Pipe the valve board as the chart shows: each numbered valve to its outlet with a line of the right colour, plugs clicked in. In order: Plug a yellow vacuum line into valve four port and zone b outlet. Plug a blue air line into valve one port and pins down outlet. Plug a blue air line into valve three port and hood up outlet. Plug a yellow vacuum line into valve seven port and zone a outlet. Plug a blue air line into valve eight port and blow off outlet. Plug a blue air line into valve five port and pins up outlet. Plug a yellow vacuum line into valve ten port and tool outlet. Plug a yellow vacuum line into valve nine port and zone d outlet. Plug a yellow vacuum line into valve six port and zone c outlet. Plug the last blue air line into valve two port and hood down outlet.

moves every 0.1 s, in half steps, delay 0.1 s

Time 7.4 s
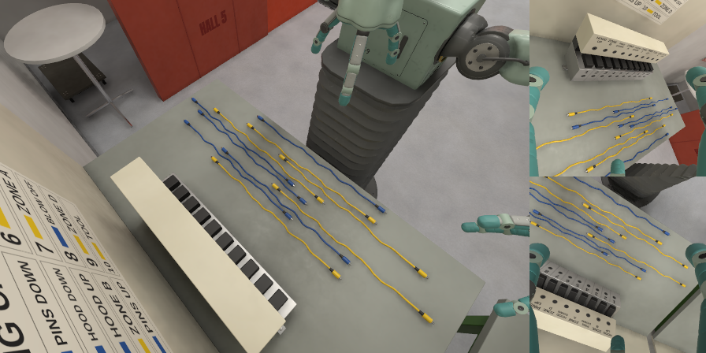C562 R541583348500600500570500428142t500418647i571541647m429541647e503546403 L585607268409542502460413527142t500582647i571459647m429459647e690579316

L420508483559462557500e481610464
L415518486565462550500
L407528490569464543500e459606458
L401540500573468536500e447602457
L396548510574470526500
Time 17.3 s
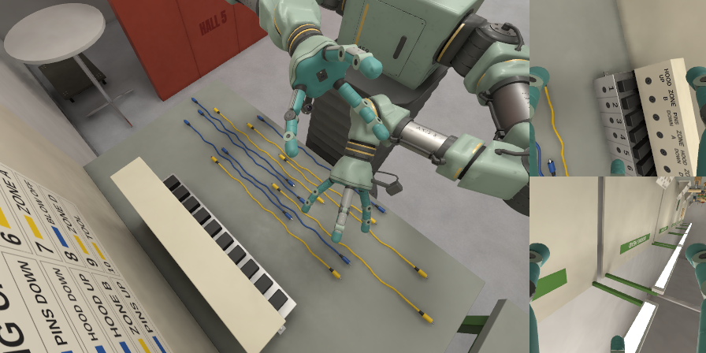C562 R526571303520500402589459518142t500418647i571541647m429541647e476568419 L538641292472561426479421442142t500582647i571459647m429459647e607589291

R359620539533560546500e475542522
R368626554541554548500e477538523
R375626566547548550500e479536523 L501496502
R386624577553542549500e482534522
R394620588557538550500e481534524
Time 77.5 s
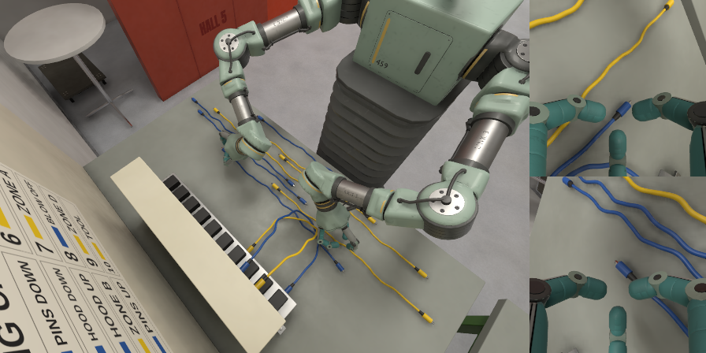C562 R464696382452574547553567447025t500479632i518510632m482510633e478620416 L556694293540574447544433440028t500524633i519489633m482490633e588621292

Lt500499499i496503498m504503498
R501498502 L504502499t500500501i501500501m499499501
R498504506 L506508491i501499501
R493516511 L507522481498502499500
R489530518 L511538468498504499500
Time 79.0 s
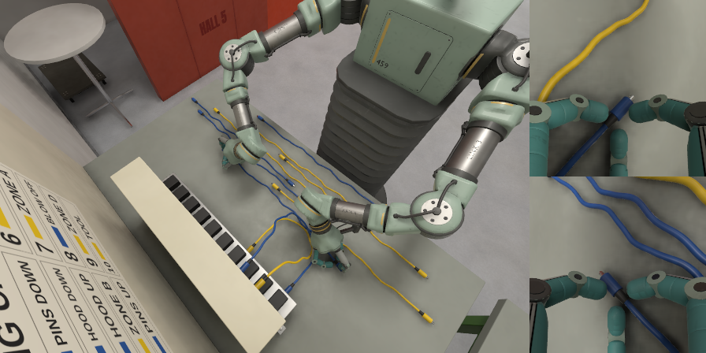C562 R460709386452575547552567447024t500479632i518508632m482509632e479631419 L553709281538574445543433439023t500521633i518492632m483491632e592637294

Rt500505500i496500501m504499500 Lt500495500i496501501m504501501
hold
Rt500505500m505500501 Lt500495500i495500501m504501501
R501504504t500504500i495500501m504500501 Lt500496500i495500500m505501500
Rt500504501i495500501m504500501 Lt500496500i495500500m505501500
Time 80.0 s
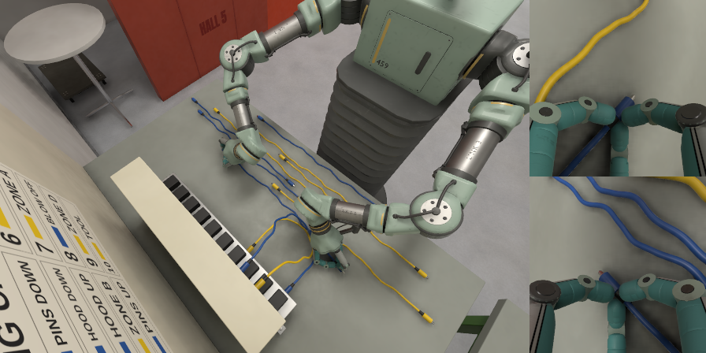C562 R460709386452575547553567447008t500487633i511504633m490504633e479631419 L552710281538575445542433439008t500513632i512496633m490496633e592637295

Rt500507496i491497493m508497493 Lt500495498i492502496
Ri490497493m509496493 Lt500495498i491502495m508503494
R501496502 L508496502i491503494
R504484501 L509486505t500495498i490503494m510503493
R504464499t500503499i490497494m510497493 L517466515i489504493m510504492
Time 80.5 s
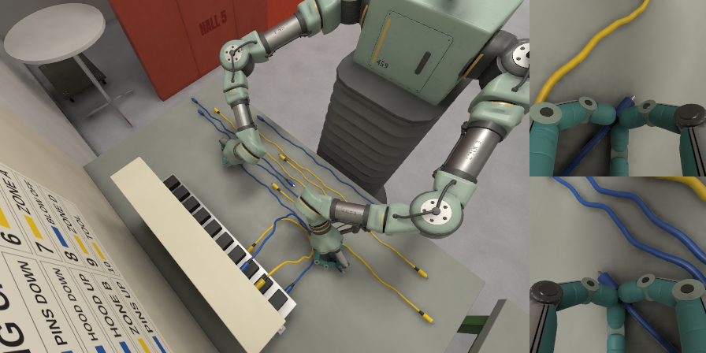C562 R460709386453575547553567447004t500492629i510504632m490504632e479632419 L553709281538574445542433439006t500510631i512496633m490496633e592637295

R505442497 L530444529i490503494m509504494
R507428496 L537430539t500498500i492503495m508503495
R512428495t500502500m510496493 L537430539t500498499i491503494m509503494
R510444494 L530444529t500498499i491503494m510503493e500456485
R507466496 L516464517i490504493m511504492
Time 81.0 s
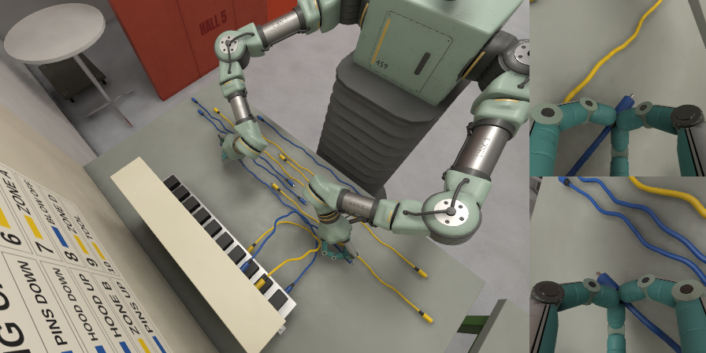C562 R461699385452574547553567447003t500493629i510504633m490504633e477624420 L558699286538574445542433439004t500507629i511496633m490497633e593628290

Lt500497499i489504493
Lt500499500i492503495m509502494
Lt500500501
hold
hold
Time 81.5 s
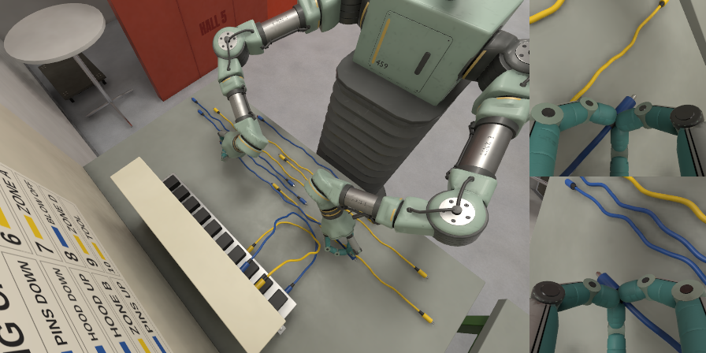C562 R462696384453574547552567447003t500493629i510504633m490504633e477621419 L559696287538574445542433439003t500507629i511496633m490496633e593624289

hold
L501498502
R502496501 L501498502
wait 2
R512490509500496500500 L510488511500502500500
R524480519500492500500 L519478524500504500500
R548460538500482500500 L536458545500508500500
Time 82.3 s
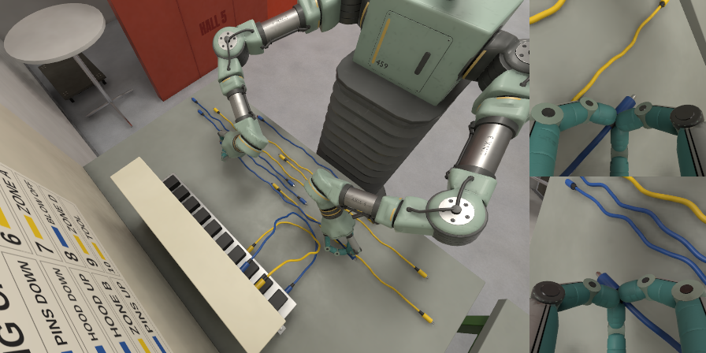C562 R462696384452574547553567448003t500493629i510504633m490504633e477621419 L559696288538574445542433439003t500507629i511496633m490496633e593624289

R570442554500474500500 L553442564500512500500
R595422563500460500500 L570418581500522500500
R609410556500448500500 L576400580500532500500t500499500i491503494m509504494e497402489
R606414514501434498500e499444489 L563390550502550501500i490503493m510504493
R593428461501422498500 L541390509502564501500t500498499i489504492m511505492
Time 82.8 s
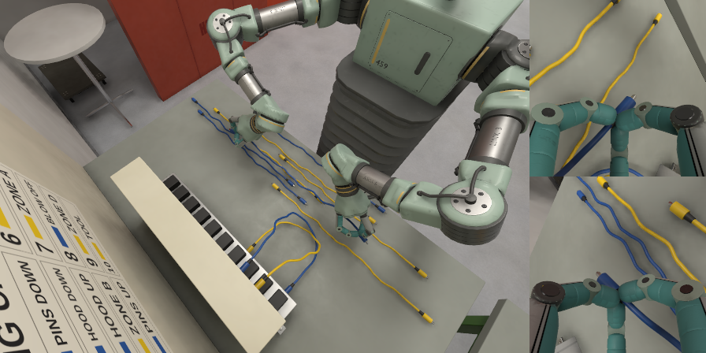C562 R475685393444574536562567459003t500493629i510504633m490504633e474610425 L568685299531574441535433435003t500507629i511496633m490496633e592610287

R571452403502416499500 L510398461504574499500e593444452
R557470364501414498500 L485408432504580499500e627464443
R549482346501416496500 L468418417504582499500t500500501i491502494m508503494
R549486339501420496500 L461426419502580501500
R559488342501426498500e527582451 L460436425500574500500m509503494
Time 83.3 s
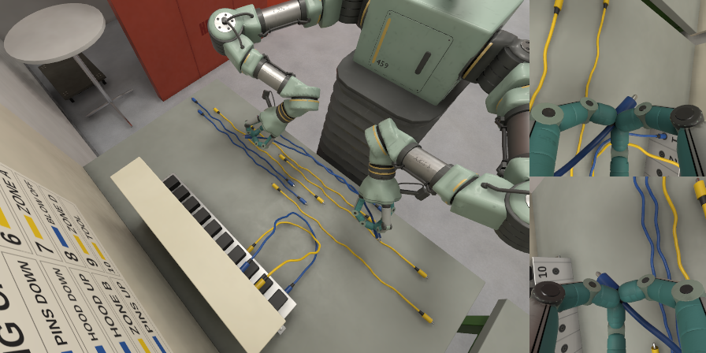C562 R488676379434575505575566494003t500493629i510504633m490504633e476610417 L570667296504576435505435424003t500507629i511496633m490497633e609599279

R568488344498432499500 L460444433498568499500t500499500i490503493m510504493
R581490350498442499500 L457454443498558499500t500498500i489504492m511504492
R592490355498448499500 L454464455498552501500m511505492e564562500
R601492361498456499500 L451472466498546501500e538552504
R608494365498460499500 L448480476498542501500
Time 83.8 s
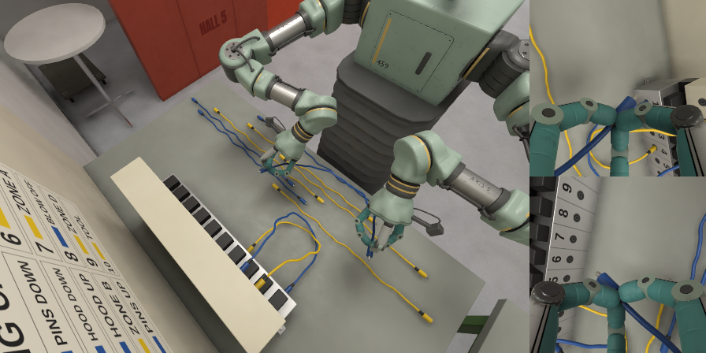C562 R503674344441576474569565532003t500493629i510504633m490504633e483622403 L560655281473577443467436430003t500507629i510496633m490497634e633612274

R610498368498462499500e579544405 L444482479498538501500
R603504368498464499500e583548414 L437484479499536502500t500500501i492503494m509503494
R574518362498466499500e578552432 L418490472500532500500i491503494m510504493
R534534358498472499500 L400496465500528500500m509503494
R478552364 L381504456500520500500t500499500i490503493m510504492
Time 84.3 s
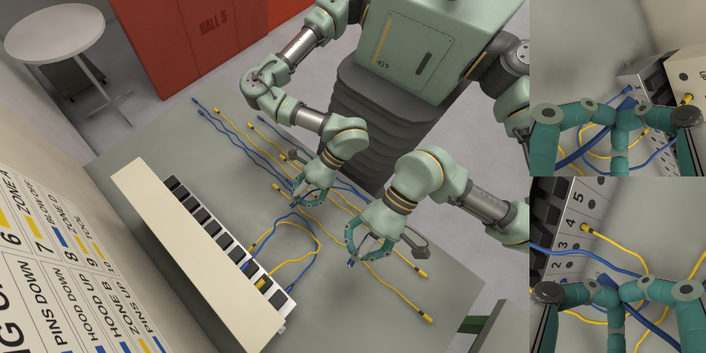C562 R522674319449577460560564548003t500493629i510504633m490504633e498630384 L550652276459577450451436441003t500507629i511496633m490497634e635618275

R435564379498490499500 L374510452i490504492m511505492
R413564407 L382520452t500498500i489504492
R408558434 L396526456m511505491
R413554460 L414532458
R419550478 L427536462
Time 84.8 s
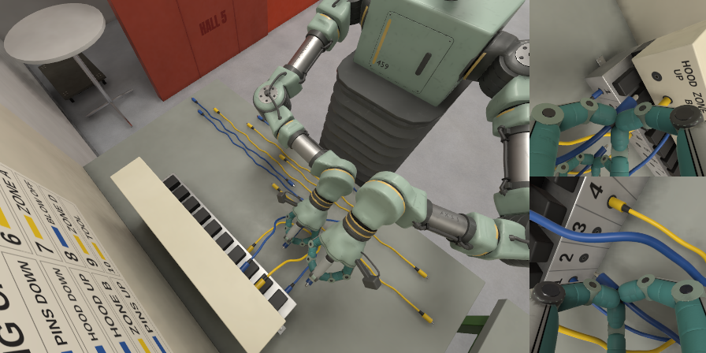C562 R514687292454577456555564554003t500493629i510504633m490504633e506635379 L525655265455577456445437446003t500507629i510496633m490497634e619622278

R432544490 L442532468
R447534496 L457524476
R467520500 L472514488
Lt500499501i490504493m510504493
Lt500500501i492503494m509503494
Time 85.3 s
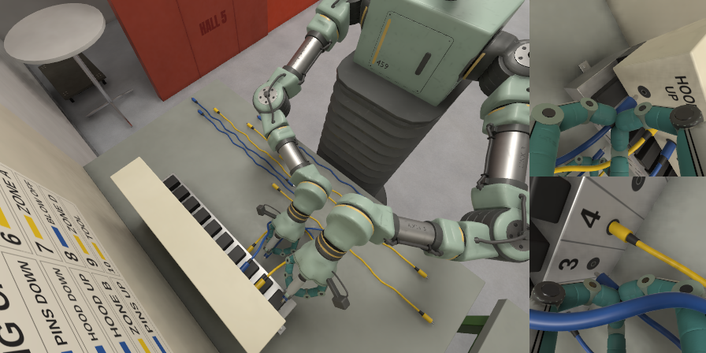C562 R501695289454577455555564553003t500493629i510504633m490504633e505637381 L513661258454577455445436446003t500507629i510496633m490497634e610625282

hold
hold
L501496502
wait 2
R498496508
L501496504
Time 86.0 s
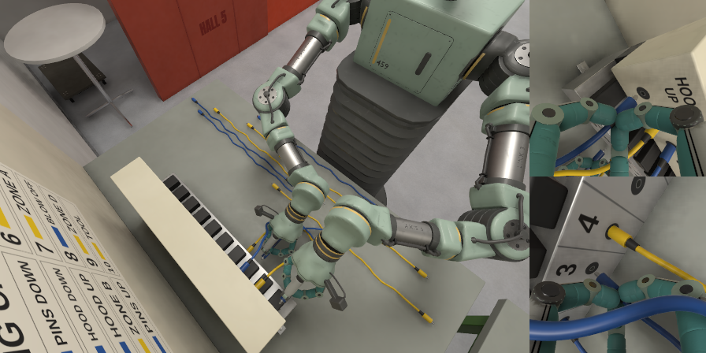C562 R501696289454576455555565553003t500493629i510504633m490504633e505637381 L512662258454577455445436446003t500507629i511496633m490496634e609625282

hold
hold
hold
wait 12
R499500498 L496496501
R498502493500498500500 L492496500t500501501m509504493
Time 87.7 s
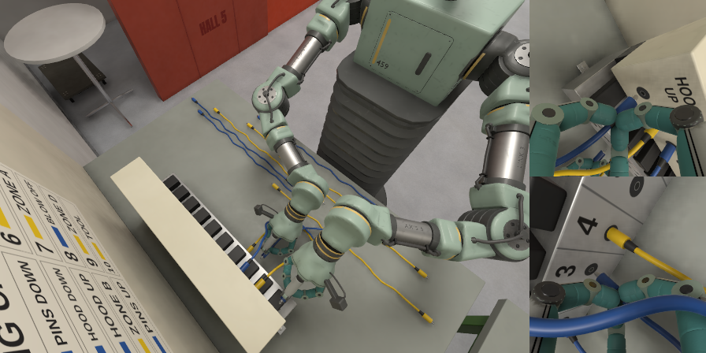C562 R500696289454576455555565553003t500493629i510504633m490504633e505637381 L512662258454577455445436446003t500507629i511496633m490496634e609625282

R495506486 L486498498
R495506486 L484502500
R493506486 L484504500
R495504488 L485506500
R496504491 L488506499
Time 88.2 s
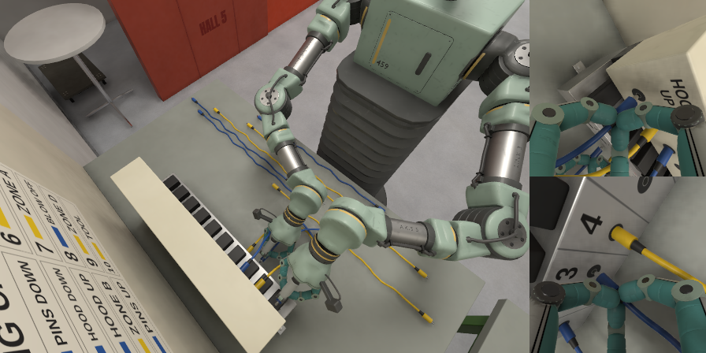C562 R499697286454577455554564554003t500493629i510504633m490504633e507637380 L510662257454577455445436446003t500507629i511496633m490497634e607625283

R496504493 L490504499
R497500495 L492500500
R495496495 L492498500t500499500m509503494
R493492494 L492496498t500498500i491503494m510503493
R493490494 L491496495i490504493m511504492
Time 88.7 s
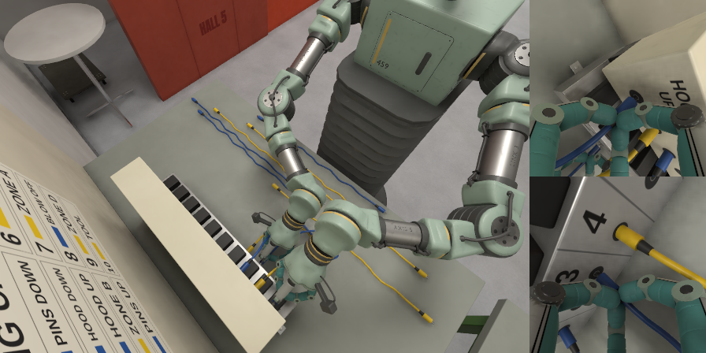C562 R499698284454576455554564554003t500494629i510504633m490504633e509638378 L508664257454577455445436446003t500507629i511496633m490497634e605626284

Lt500497499i489504492
R492492498 Li489505492
hold
hold
R490494497t500503499i488494491m513494491 L495496495t500497499i487506491m513506490
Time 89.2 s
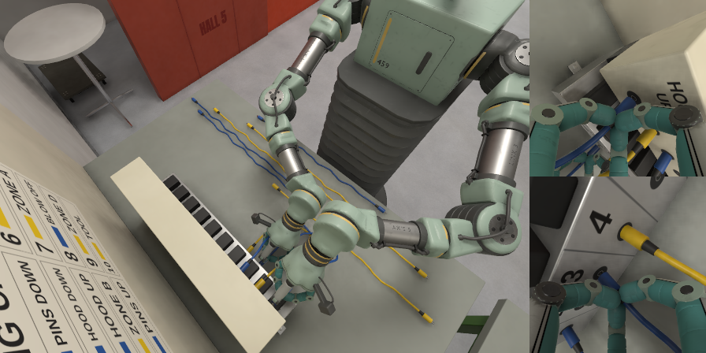C562 R499698284454577455554564554003t500494628i510505633m490505633e509637377 L507664256454577455445436446003t500506629i510495633m490496634e604626284

R485494494t500506496i483491486m517491486 L492494490t500494496i483509486m518509485
R480492490t500507496m518491485 L488494484t500493496i482510485m519510484
R477492486i482490485 L484492481t500494496i482510484
Rm518490485 L484494483t500494496i481510484
Lt500494496
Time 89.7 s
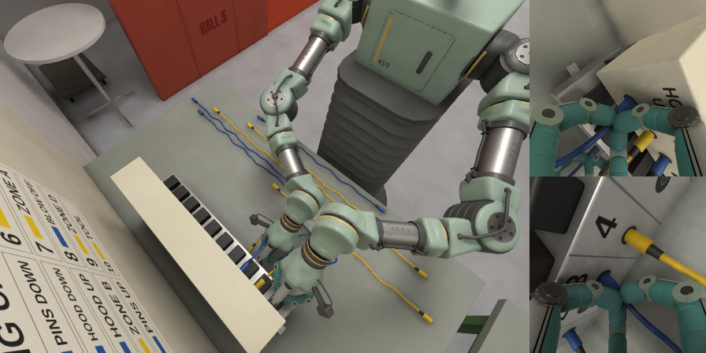C562 R498697283455577455554564554002t500496628i510506633m490505633e510637377 L506663255454577456445436446002t500504628i510495634m490495634e603625284

R490494497 L495494495
R495496503 L500496500
R500496506 L505496503t500494496m520511483
R504496509 L509498506
R504496509 L508496508
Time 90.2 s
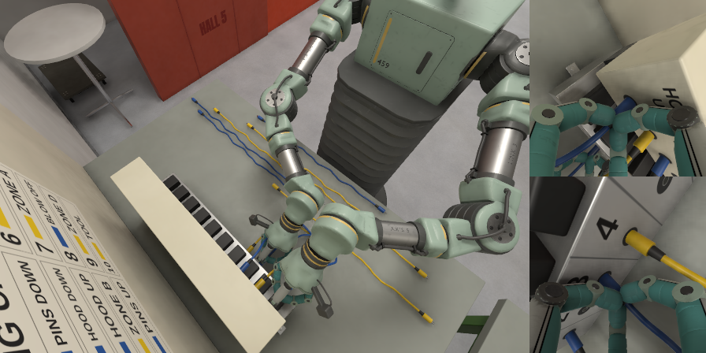C562 R497697283454577455554564554002t500496628i510506633m490505633e510637377 L506664255454577456445436446002t500504628i510494634m490495634e603625284

R504496509
hold
Lt500496498i485508488m516508488
R502494507 Lt500495497i484508486m517508486
Lt500493496i482509484m519509484
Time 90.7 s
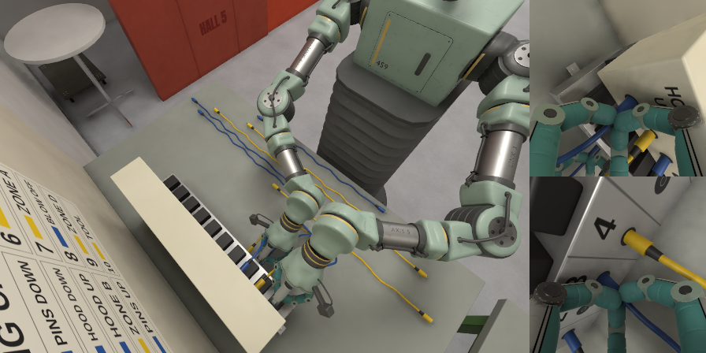C562 R497698283454576455554564554002t500495628i510505634m490504634e509637377 L507664256454577455445436446002t500505629i510496634m490496634e604625284

R504494507t500506497i483492486m517492486 Lt500495497i484507486m517508486
R506496510t500499500i491496492m510496492 L506496508t500501500i491503492m509503492
R510494511t500491503i501502497m499502497 L510494511t500509503i501498497m499497497
R511492513t500489504i505504499m495505499 L510492515t500511503i504495498m495495498
R514484516t500489504i506506500m495506500 L514482518t500510503i505494499m495494499
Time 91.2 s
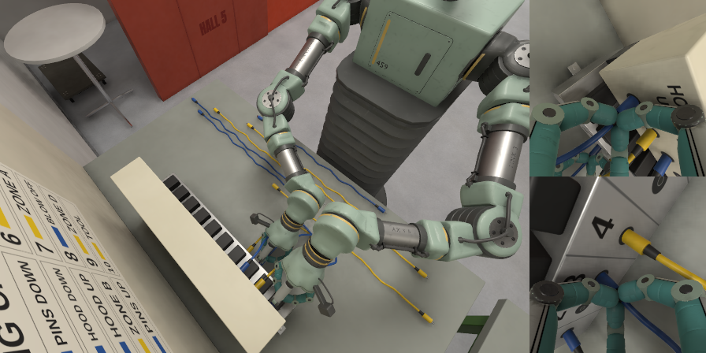C562 R498697284454576455554564554006t500490630i510504632m489504632e508637378 L507664256454577455445436446006t500510631i511496632m490496633e605626284

R517472521i506505501m494505501 L517472521t500506501i506496500m494495500
R529464522495500505500t500497500i503502500m497502500 L533464523i503498501m497498501
R552454524486500515500 L559458526
R580448534475500524500 L590456534
R608442554466500534500 L616456545
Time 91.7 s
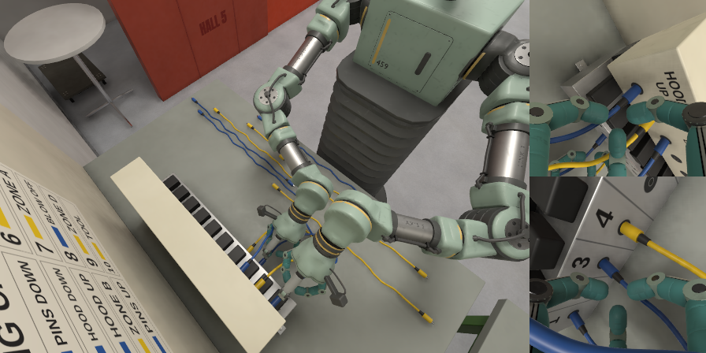C562 R503692287451573452552568551021t500481632i516509632m484510633e506637380 L514658260454577455445436446021t500518632i516490633m484490633e609624282

R621440574463500538500 L631462553
R624442595463502538500 L632472556
R601452587469502529500e530562518 L607482547
R565468561e513514497 L568490533
R527484530489500510500e495458474
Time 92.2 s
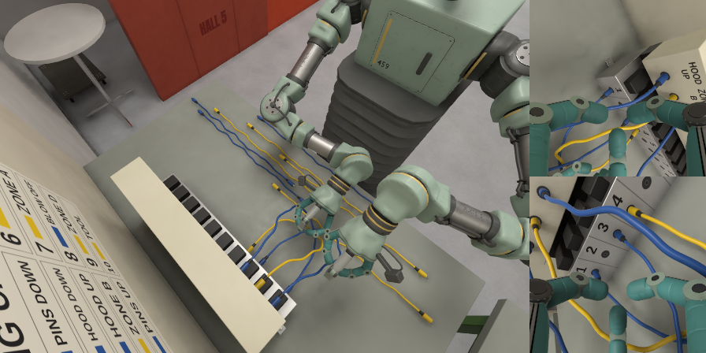C562 R525681301437547438534588533022t500481632i516509632m484510633e510649385 L537652269454576455446435447021t500518632i516490633m484490633e629620276

R506494510e486424459
R499498504499500502500e488410453
Re494404451
Rt500498500i502501500m499501500e501402451 Lt500502501i501500500m499500500
R509492527500508500500e506432462 L536504505498494501500i502499500m498499500
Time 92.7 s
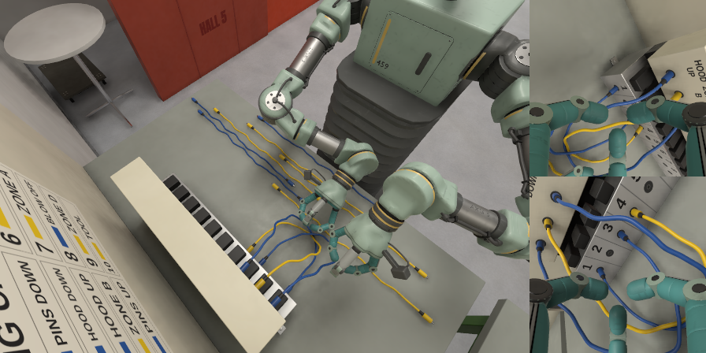C562 R527680303436544437531590531022t500481632i516509632m484510633e508638379 L539653270454577455445436446021t500519632i516490633m484490633e632620276

R520486557501516498500i501501500e510474480 L579516507498486501500t500502500
R516488579506526491500m499500500e503516503 L615540497498474499500
R499494582515532483500e493516513 L629558481500466500500
R477502577519538474500e481482509 L629576468500460500500
R463506575523542467500e473438499 L627586457500456500500
